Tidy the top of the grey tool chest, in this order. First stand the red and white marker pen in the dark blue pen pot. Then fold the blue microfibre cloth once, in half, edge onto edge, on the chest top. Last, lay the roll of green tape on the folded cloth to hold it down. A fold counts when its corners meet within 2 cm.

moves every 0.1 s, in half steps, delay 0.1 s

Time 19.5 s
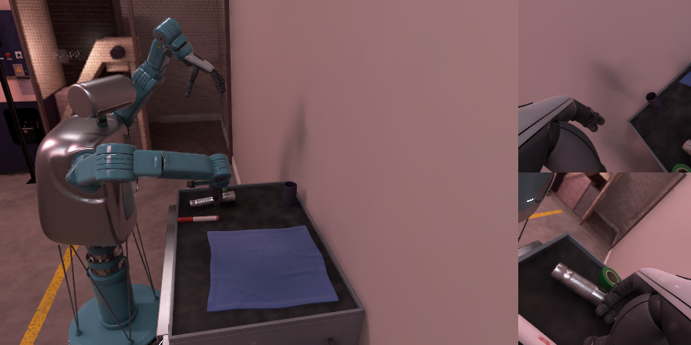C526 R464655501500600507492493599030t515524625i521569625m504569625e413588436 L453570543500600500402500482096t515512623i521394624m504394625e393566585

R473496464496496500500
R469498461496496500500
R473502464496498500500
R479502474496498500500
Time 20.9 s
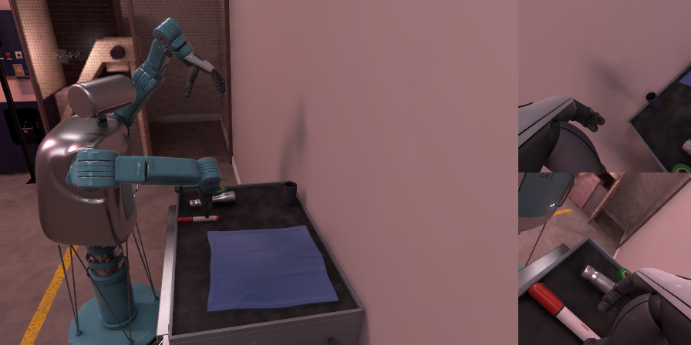C526 R457656491500600502489498599036t515523624i521573625m504574625e406589430 L453570543500600500402500482096t515512623i521394624m504394625e393566585

R500512500t500498500i500499500m500498500
R500512500
R500512500
R500512500
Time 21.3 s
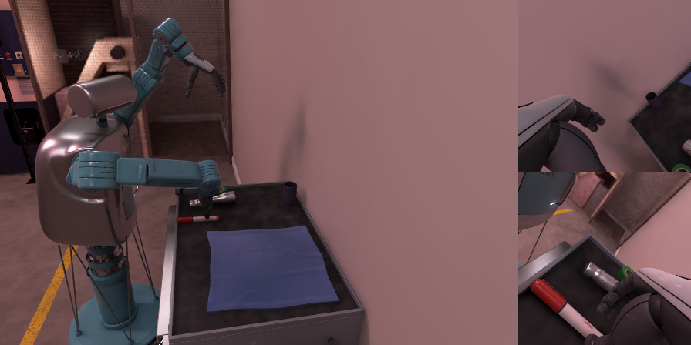C526 R457658491500600502489498599033t515523624i521572625m504572625e406590430 L453570543500600500402500482096t515512623i521394624m504394625e393566585

R500512500
R500512500
R500510500
R500510500
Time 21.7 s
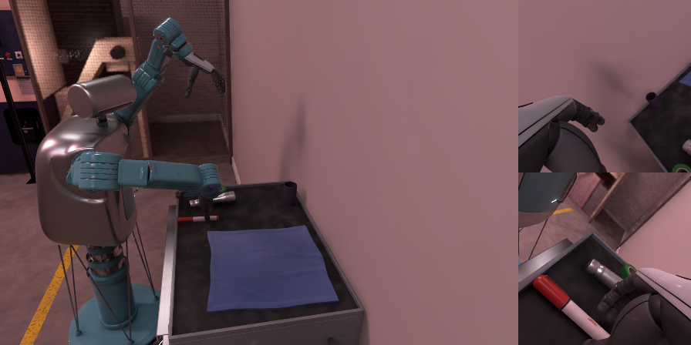C526 R457661491500600502489498599036t515521624i521572625m504572625e407591430 L453570543500600500402500482096t515512623i521394624m504394625e393566585

R500512500
R500514500
R500512500
R500500500
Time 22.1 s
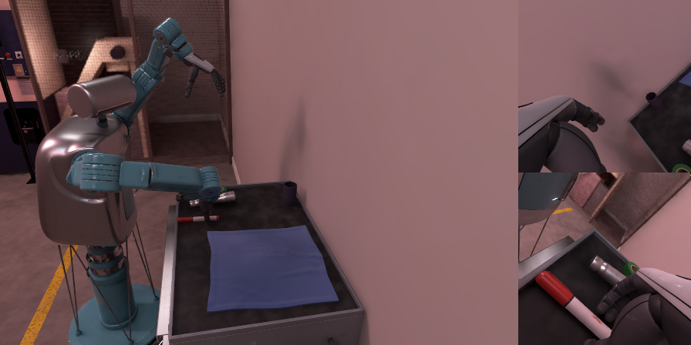C526 R457663491500600502489498599036t515521624i521572625m504572625e407591430 L453570543500600500402500482096t515512623i521394624m504394625e393566585

hold
hold
hold
hold
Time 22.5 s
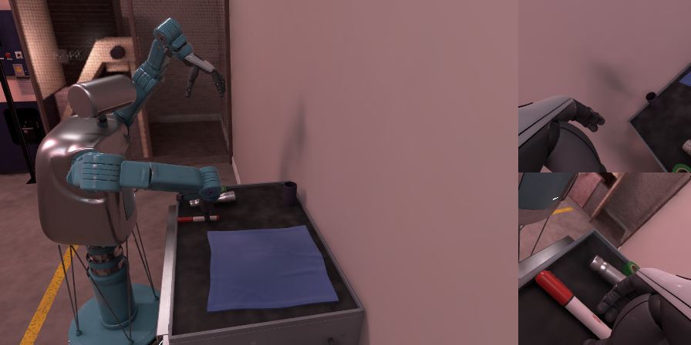C526 R457663491500600502489498599036t515521624i521572625m504572625e407591430 L453570543500600500402500482096t515512623i521394624m504394625e393566585

hold
Rt500501500i500499500m500499500
Rt500504500i500495500m500495500
hold
Rt500504500i500495500m500495500
Rt500504500i500495500m500495500
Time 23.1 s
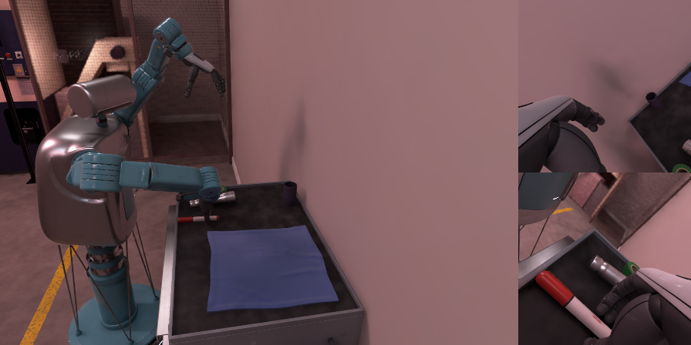C526 R457663491500600502489498599030t515524624i521568625m504568625e407591430 L453570543500600500402500482096t515512623i521394624m504394625e393566585

Rt500504500i500495500m500495500
Rt500504500i500495500m500495500
Rt500504500i500495500m500495500
Rt500504500i500495500m500495500
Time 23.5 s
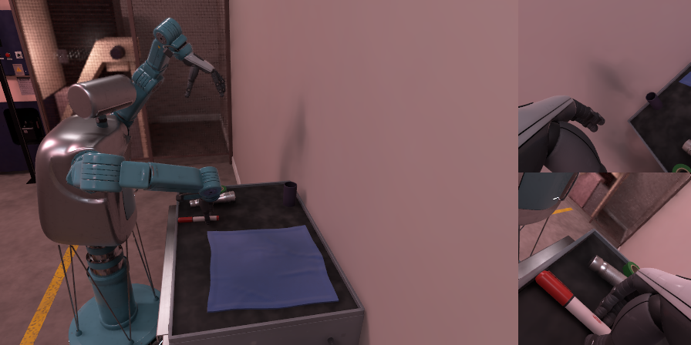C526 R457663491500600502489498599019t515528624i521562625m504562625e407591430 L453570543500600500402500482096t515512623i521394624m504394625e393566585

Rt500504500i500495500m500495500
Rt499500500m500495500
R500502500t500504499i500498499m500499499
Rt500509497i500495498m500499498
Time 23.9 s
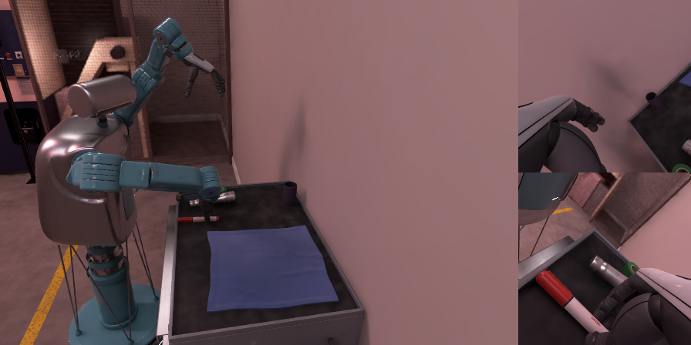C526 R457663491500600502489498599014t515529625i521558626m504557626e407591430 L453570543500600500402500482096t515512623i521394624m504394625e393566585

Rt501515496i499493497m500498498
Rm500496498
R500502500i499492497
hold
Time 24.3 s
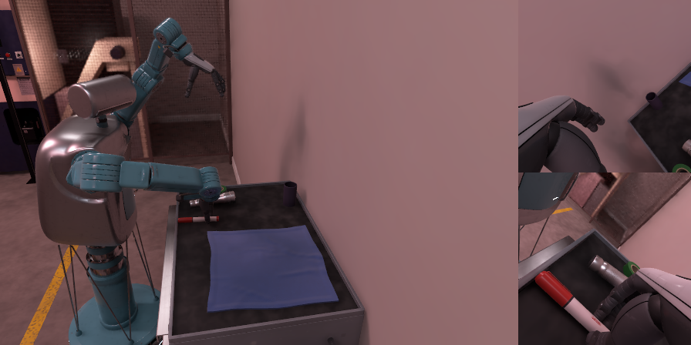C526 R457663491500600502489498599012t515531624i521558625m504558625e407591430 L453570543500600500402500482096t515512623i521394624m504394625e393566585

hold
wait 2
R500480500
R501456502
R509428505502498495500
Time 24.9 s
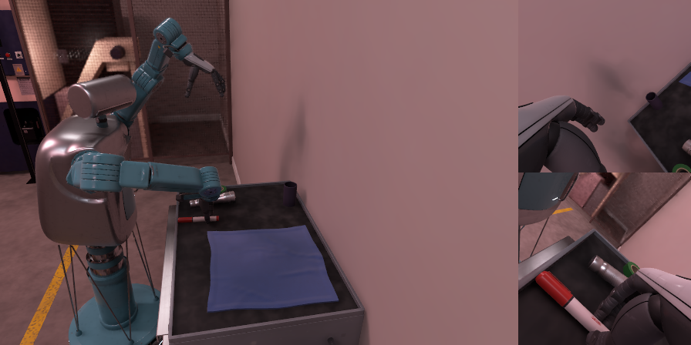C526 R457660491500600502489498599012t515531624i521558625m504558625e406590430 L453570543500600500402500482096t515512623i521394624m504394625e393566585

R517412508503496488500
R532410512505496478500
R543420518509496472500
R551428521509496467500
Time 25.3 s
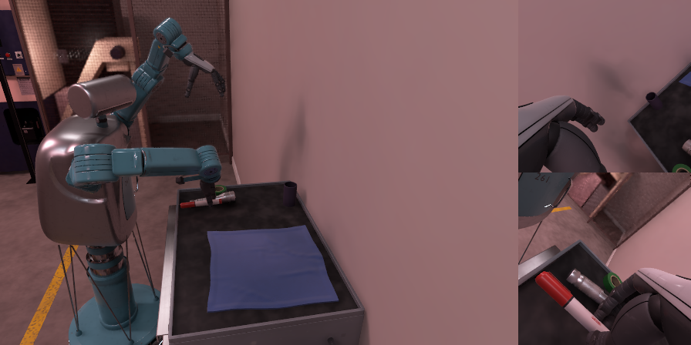C526 R463643493512599505486496599012t515531624i521558625m504558625e404585431 L453570543500600500402500482096t515512623i521394624m504394625e393566585

R552436522510494465500
R552442522510494465500
R552450522510494465500
R552458522510496465500
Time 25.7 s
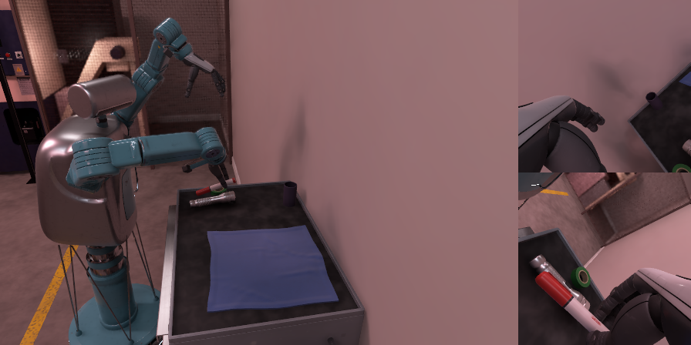C526 R475629498535593513481494598012t515531624i521558625m504558625e405583433 L453570543500600500402500482096t515512623i521394624m504394625e393566585

R552464522510496465500
R553472520510494465500
R553480520510494465500e519524498
R554484522512494464500
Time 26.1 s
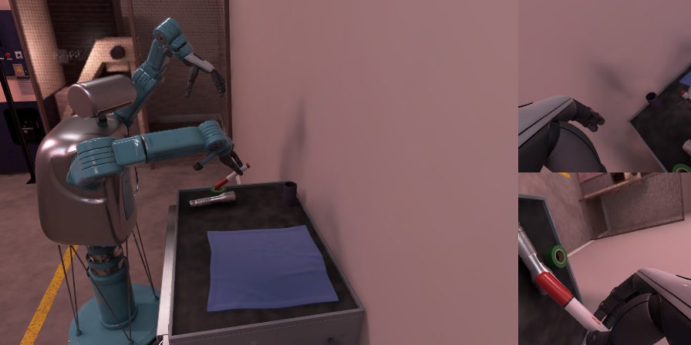C526 R486622502557580521475492597012t515531624i521558625m504558625e408586433 L453570543500600500402500482096t515512623i521394624m504394625e393566585

R554486522512494464500
R552488522510496465500
R554488522510496465500
R554488522510494465500
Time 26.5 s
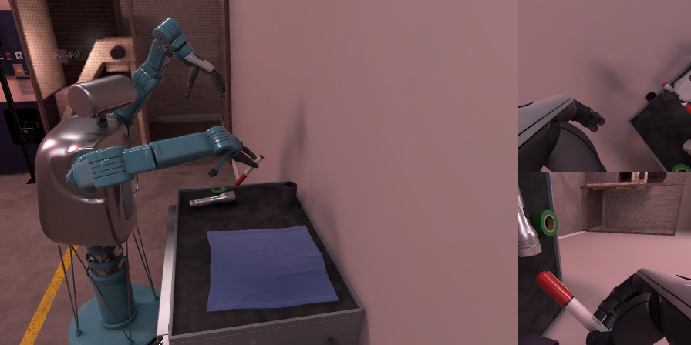C526 R499618507574561529470492595012t515531624i521558625m504558625e413591434 L453570543500600500402500482096t515512623i521394624m504394625e393566585

R554488522510494465500
R554490522510494465500
R555494523512494464500
R555502523512494464500
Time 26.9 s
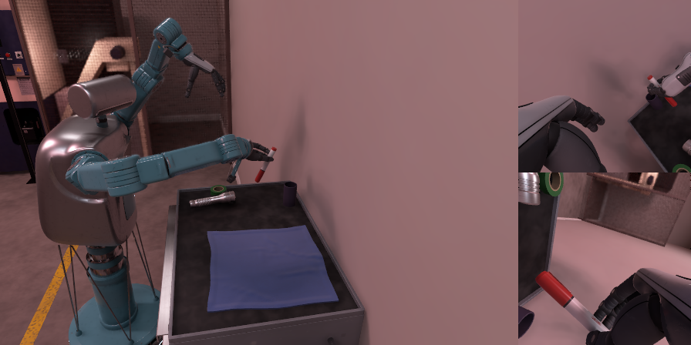C526 R511615512585538536463494593012t515531624i521558625m504558625e420600437 L453570543500600500402500482096t515512623i521394624m504394625e393566585

R556508521510494465500
R553514520508496465500e537550529
R549516521509496467500e534534535
R539512517508496474500e527516534
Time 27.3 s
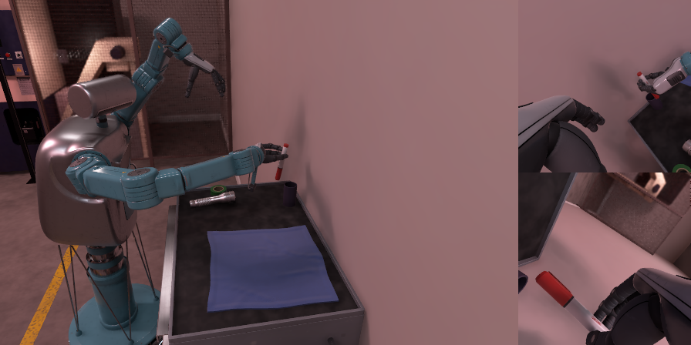C526 R521615516590516541459497591012t515531624i521558625m504558625e426608441 L453570543500600500402500482096t515512623i521394624m504394625e393566585

R527508510505498482500e518508525
R513504505502500490500e508504512
Re502500504
R500498500
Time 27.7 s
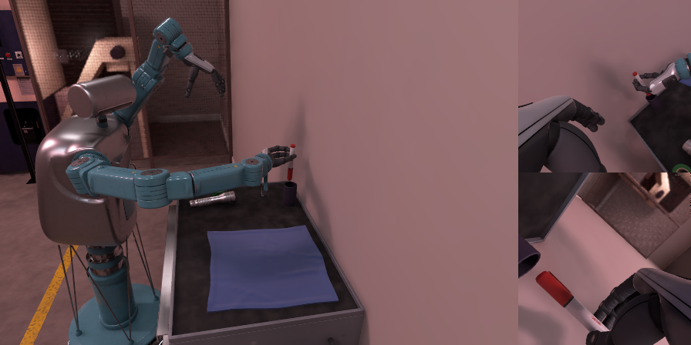C526 R527617519590503543457499590012t515531624i521558625m504558625e430611447 L453570543500600500402500482096t515512623i521394624m504394625e393566585

hold
hold
R502518499501500497500e500504500
R502534499503500497500e501504502
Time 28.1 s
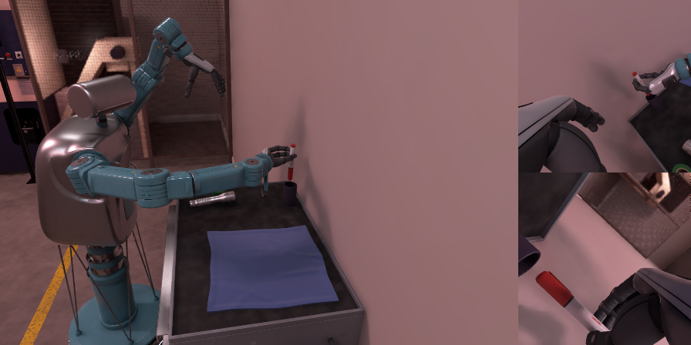C526 R527617519590502543457499590012t515531624i521558625m504558625e430611447 L453570543500600500402500482096t515512623i521394624m504394625e393566585

R500544500e503506503
R501544502498500501500e505502506
R502546504495500502500e507500510
R504546505491500504500
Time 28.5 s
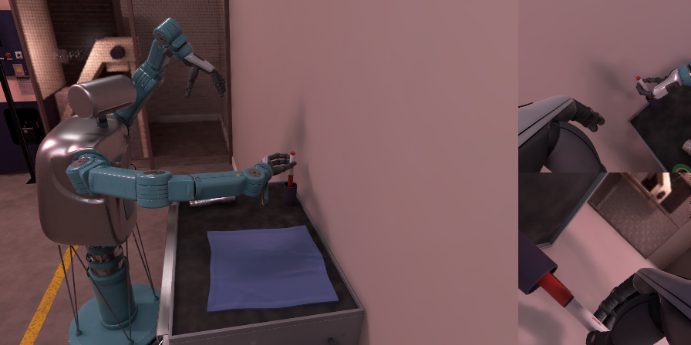C526 R527625519590501543457499590012t515531624i521558625m504558625e431611447 L453570543500600500402500482096t515512623i521394624m504394625e393566584

R505550506488500508500
R505550506489500509500
R505544506489500509500
R502536505490500507500
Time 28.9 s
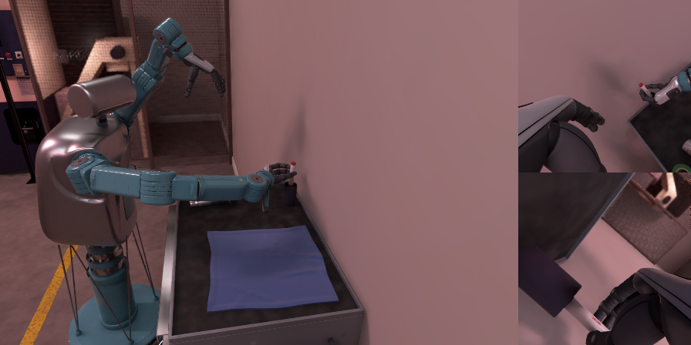C526 R529637520590509543457504590012t515531624i521558625m504558625e433612451 L453570543500600500402500482096t515512623i521394624m504394625e393566585

R502518504
hold
hold
hold
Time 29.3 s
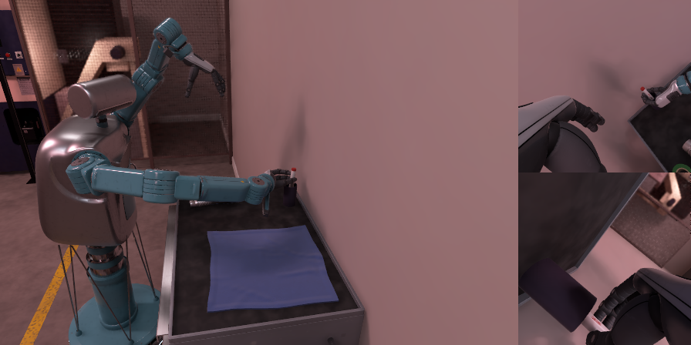C526 R529640521590512542457506590012t515531624i521558625m504558625e434612452 L453570543500600500402500482096t515512623i521394624m504394625e393566585

R500502500t501510497i500494498m500497499
R500504500t500503499i500498499m500499499
Rt500499500i500501500m500501500
Rt500499500i500501500m500501500
Rt500498500i500502500m500502500
